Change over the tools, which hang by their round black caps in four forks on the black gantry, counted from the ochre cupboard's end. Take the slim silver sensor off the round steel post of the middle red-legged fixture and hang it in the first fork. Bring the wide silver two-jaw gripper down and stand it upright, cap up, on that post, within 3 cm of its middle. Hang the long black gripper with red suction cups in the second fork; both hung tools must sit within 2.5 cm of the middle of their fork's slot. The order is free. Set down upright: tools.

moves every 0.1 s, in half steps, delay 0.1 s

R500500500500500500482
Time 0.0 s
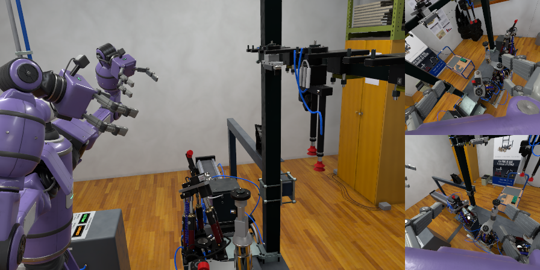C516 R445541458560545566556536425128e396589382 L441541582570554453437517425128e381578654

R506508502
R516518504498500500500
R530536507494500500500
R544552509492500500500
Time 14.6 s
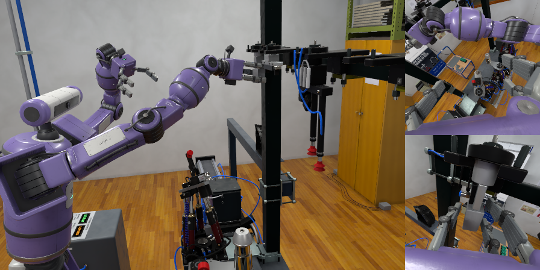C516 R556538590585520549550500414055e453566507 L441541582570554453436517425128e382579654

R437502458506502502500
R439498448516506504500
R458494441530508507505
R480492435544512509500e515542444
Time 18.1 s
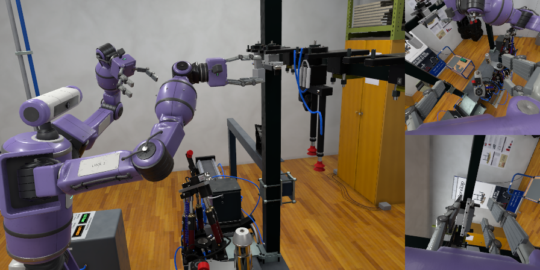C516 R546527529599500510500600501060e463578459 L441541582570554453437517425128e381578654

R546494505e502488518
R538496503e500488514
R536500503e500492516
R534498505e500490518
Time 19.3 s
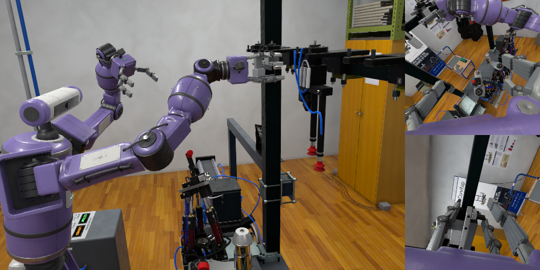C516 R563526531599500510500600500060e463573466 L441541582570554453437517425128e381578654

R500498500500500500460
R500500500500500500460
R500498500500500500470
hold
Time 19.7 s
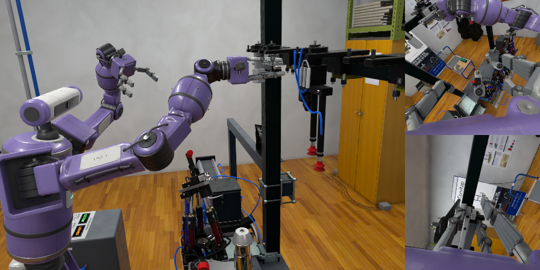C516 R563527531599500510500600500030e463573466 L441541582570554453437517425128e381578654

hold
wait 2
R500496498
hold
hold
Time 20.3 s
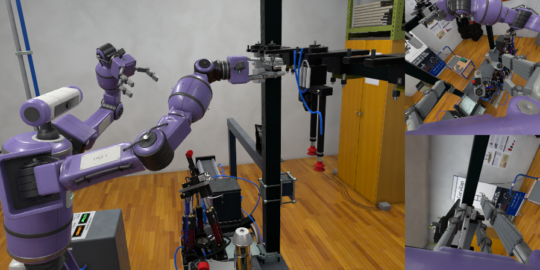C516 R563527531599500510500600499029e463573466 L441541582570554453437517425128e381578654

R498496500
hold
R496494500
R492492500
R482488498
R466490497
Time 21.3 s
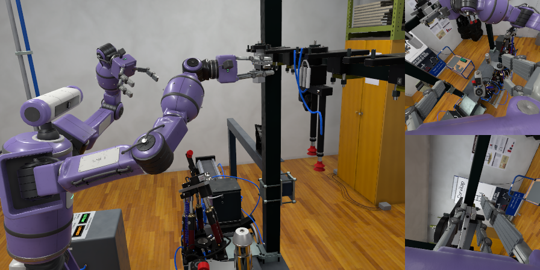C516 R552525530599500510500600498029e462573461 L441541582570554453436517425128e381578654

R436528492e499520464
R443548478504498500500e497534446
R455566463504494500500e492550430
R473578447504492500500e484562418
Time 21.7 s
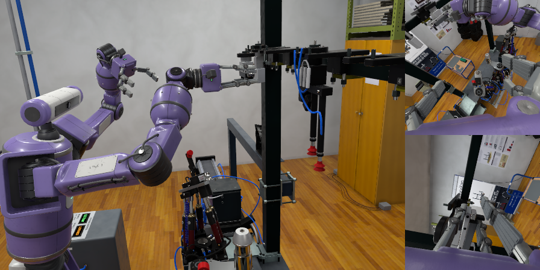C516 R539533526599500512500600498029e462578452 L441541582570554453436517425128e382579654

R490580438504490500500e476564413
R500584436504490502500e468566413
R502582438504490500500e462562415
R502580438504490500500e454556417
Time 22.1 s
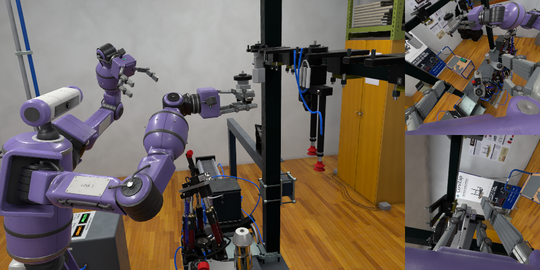C516 R536552513598500521501600499029e456592432 L441541582570554453436517425128e382579654

R502586438504490502500e448554419
R500580438504488500500e444564430
R500584438504488502500e445590447
R500582438504490500500e445604463
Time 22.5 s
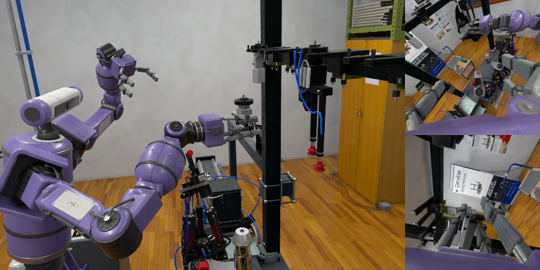C516 R536570500595500531501600499029e445604415 L441541582570554453436517425128e382579654

R502584438504492500500e443608472
R502580438504492500500e439594474
R500584438504492500500e437580478
R497586444504494500500e436568480
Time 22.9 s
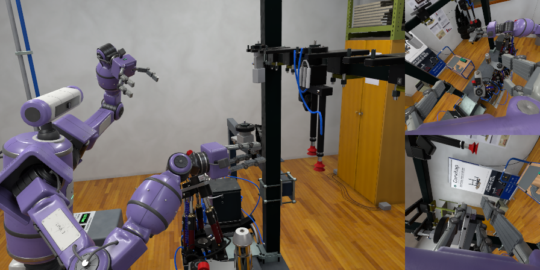C516 R536589486592499539501600500029e432625406 L441541582570554453436517425128e382579654

R495588450504496502500e440572492
R491588460e446588513
R491586468e449600531
R489584474504506500500e451602545
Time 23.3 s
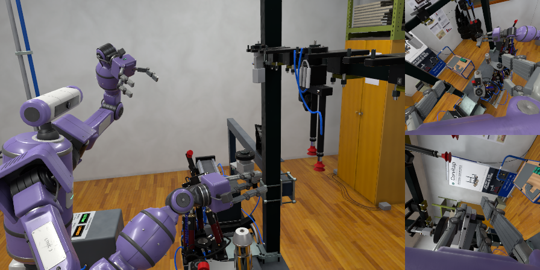C516 R535609476591500542500600500029e418640403 L441541582570554453436517425128e382579654

R487580480504508500500e451598553
R482578490504510500500e450602571
R480580495504512500500e450604589
R482574500504514500500e449596599
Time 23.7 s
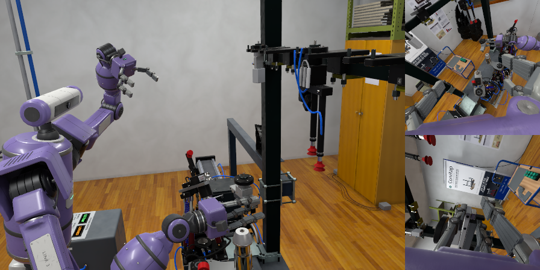C516 R532628471593500536500600500029e407661414 L441541582570554453437517425128e381578654

R484566500504512500500e453578597
R486546502504510500500e464552575
R490530502e477532549
R494512502504502500500e489518534
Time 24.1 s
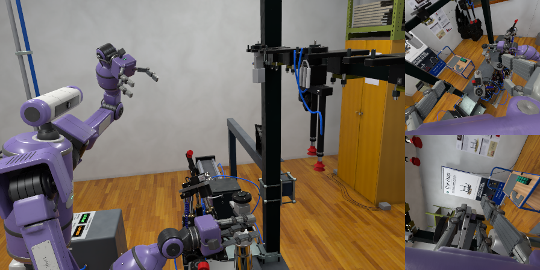C516 R528641471596499528501600500029e396677432 L441541582570554453437517425128e381578654

R498506502e495512522
R500498502506502500500e500506514
Re500504506
hold
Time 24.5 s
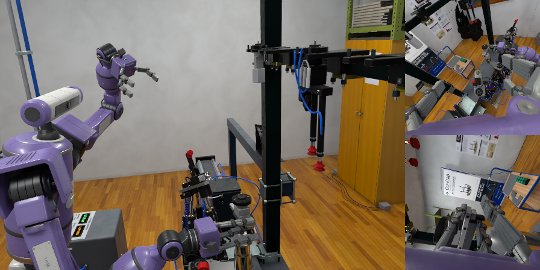C516 R528643471596499527500600501029e395680436 L441541582570554453437517425128e382578654

hold
hold
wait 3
R498498502
R496498502
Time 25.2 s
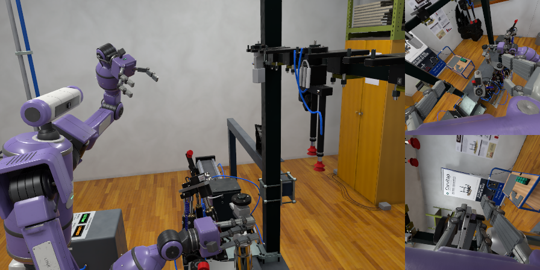C516 R528643471596499527500600501029e395680436 L441541582570554453437517425128e381578654

hold
hold
hold
R500512494504498500500e494504508
R498526490e488506512
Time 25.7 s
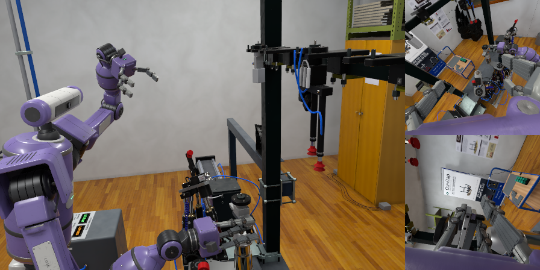C516 R528643471596499527500600501029e395680437 L441541582570554453437517425128e382578654

R498528492e486506506
R498520496502500500500e490504502
R500518498502500502500
R500516500
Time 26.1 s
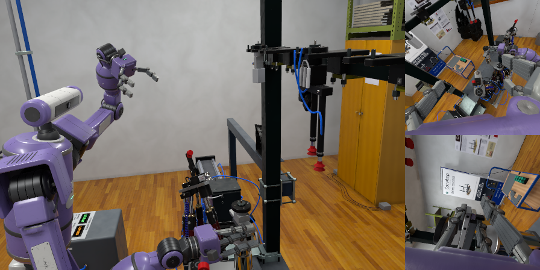C516 R528649469596500528500600501029e392681437 L441541582570554453437517425128e382578654

R498514500
R498512500
R498506500
hold
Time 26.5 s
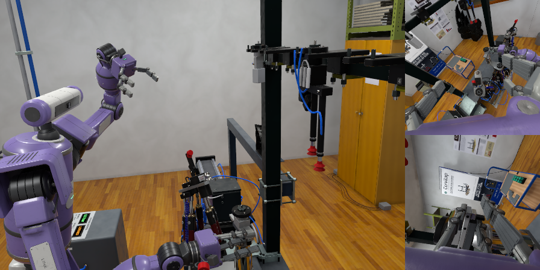C516 R528653469596500528500600501029e391681437 L441541582570554453437517425128e381578654

hold
R500498500
hold
hold
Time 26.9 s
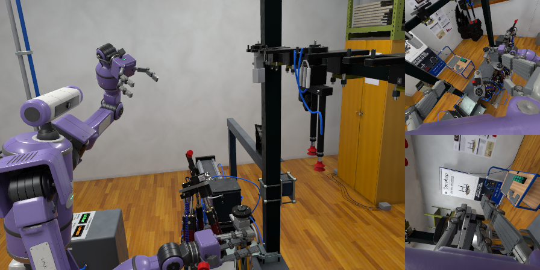C516 R528653469596500528500600501029e391681437 L441541582570554453437517425128e382578654

hold
R500500500500500500517
hold
hold
hold
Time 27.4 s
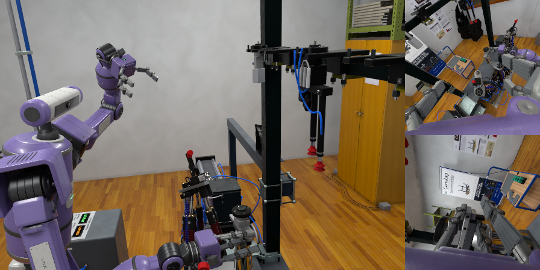C516 R528653469596500528500600501030e391681437 L441541582570554453437517425128e381578654

hold
hold
hold
hold
R480500495498500500500
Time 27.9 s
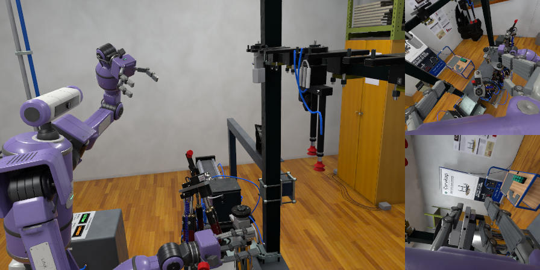C516 R528653469596500528500600501046e391681437 L441541582570554453437517425128e382578654

R460502489
R446500485
R444492485e448500481
R452476487e460498481
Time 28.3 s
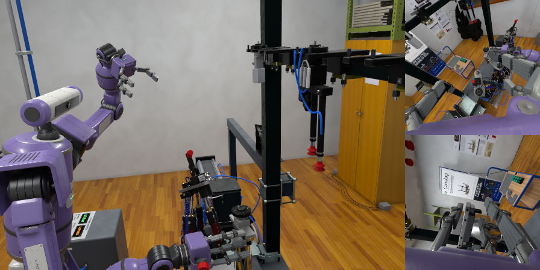C516 R519653467596501528499600500046e383682436 L441541582570554453436517425128e382578654

R464454489e482496486
R480424495494498498500e515490480
R494400500486494498492e545478465
R506400502470490497500e566452430
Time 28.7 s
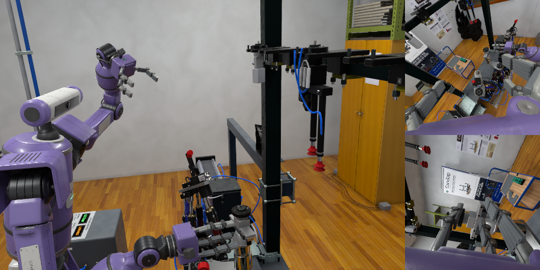C516 R512640465596500529500600497046e380681432 L441541582570554453437517425128e382578654

R516414506454484495500e571422398
R520430507446482495500e567402390
R520440507446480495500e559392398
R520452507446480495500e552386409
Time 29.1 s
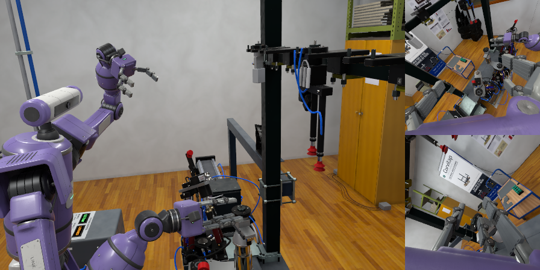C516 R515622466592509538506593463038e394666413 L441541582570554453437517425128e381578654

R520454507446482493500e548380423
R522456507446482495500e546376437
R522454507446480495500
R522452505446480495500
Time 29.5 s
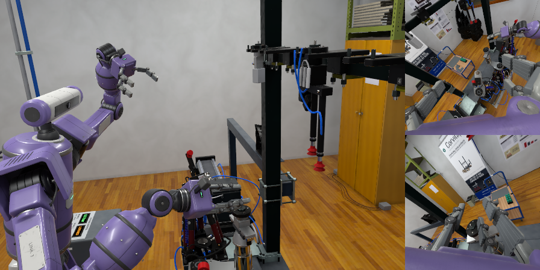C516 R520612468587523545518569430038e406640396 L441541582570554454437517425128e381578654

R524450503446482495500
R528442501446484493500
R534434497446484491500
R542418491448486489500
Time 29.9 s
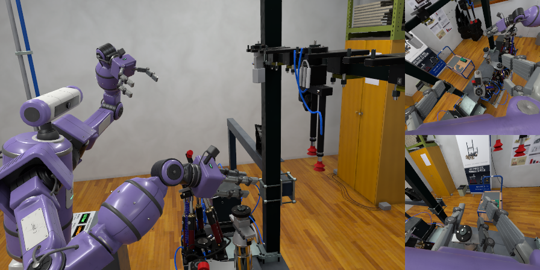C516 R526600468582537543531534411038e416615391 L441541582570554454437517425128e381578654

R548404483452490485500
R553394475466494483500
R555394469482500482500
R555400467494504482500
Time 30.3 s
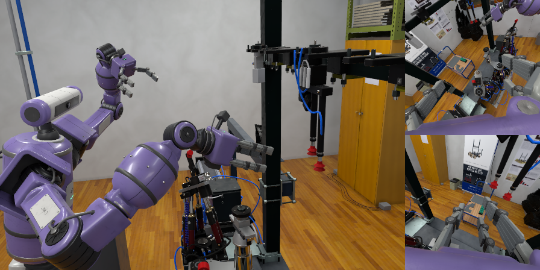C516 R537579464584540537540502408038e427599397 L441541582570554454437517425128e381578654

R551408467502508482500
R541424471506508484500
R531444479506506488500
R520464487504504492500
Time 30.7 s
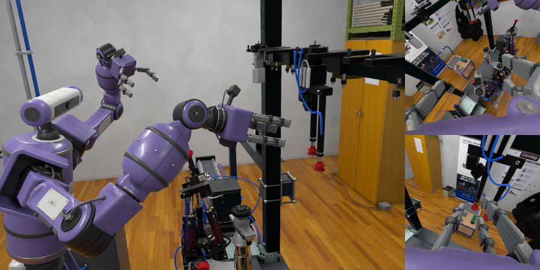C516 R547560457589530534536499407038e434594402 L441541582570554454437517425128e381578654

R510480492502502494500
R504492496
R504496498
R502498498
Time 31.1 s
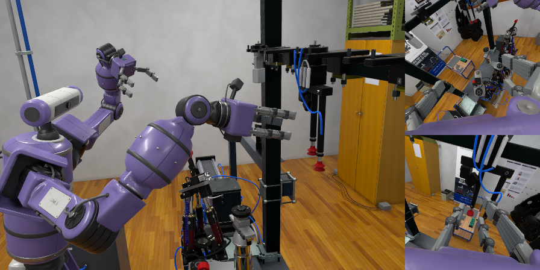C516 R550556456591526533535499406038e436593404 L441541582570554453437517425128e381578654

hold
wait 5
R502502500
hold
hold
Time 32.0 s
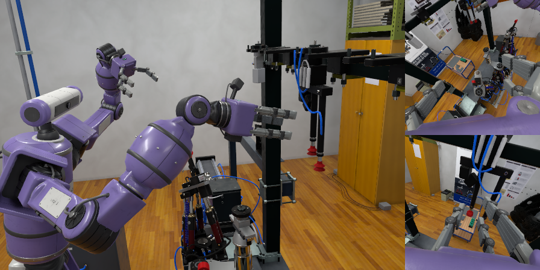C516 R550556456591526533535499406038e436593404 L441541582570554453437517425128e381578654

hold
R516504506
R534508511502500500500
R550512515
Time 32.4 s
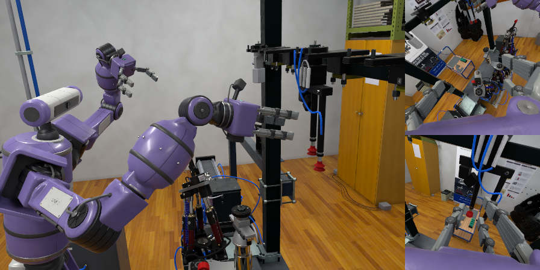C516 R552557456591526533535499406038e437593405 L440541582570554453437517425128e381578654

R554512515
R548512515
R538510513
R532506511
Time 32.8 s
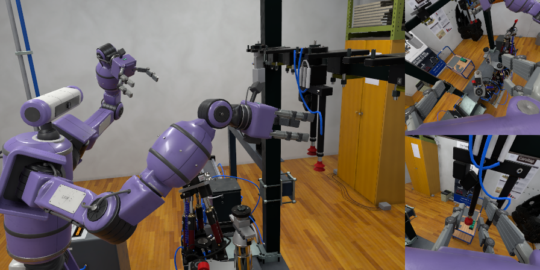C516 R563560460590526534535500406038e444594412 L441541582570554454437517425128e381578654

R532508511
R532510511
R532510511
R524506509
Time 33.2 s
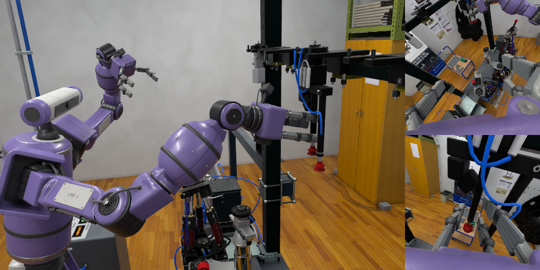C516 R570562462590526534535500406038e448593418 L441541582570554454437517425128e381578654

R514504504
hold
hold
R500500500502500500462
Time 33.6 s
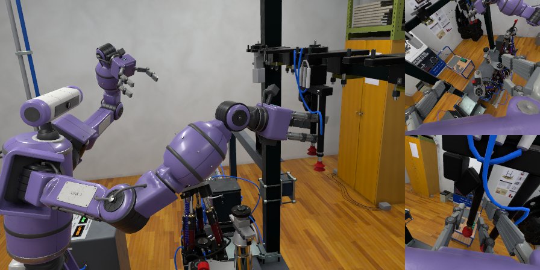C516 R573562463591526534535500406038e450593421 L441541582570554453437517425128e381578654

hold
hold
hold
hold
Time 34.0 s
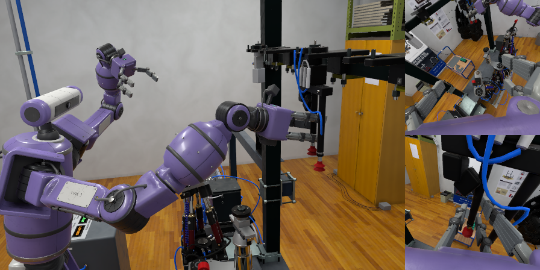C516 R573562463591526534535501406020e450593421 L441541582570554453437517425128e381578654

hold
R500500500500500500500
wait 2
R494492500
R488484500
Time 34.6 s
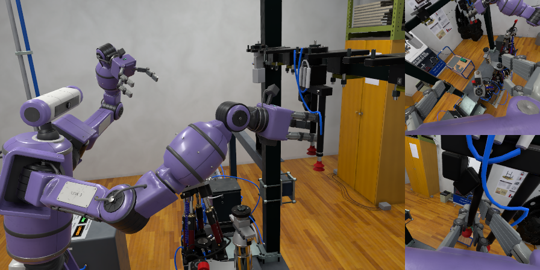C516 R573562463591526534535500406015e450593421 L441541582570554453437517425128e382578654

R470484497
R452484495
R442488494
R442492494
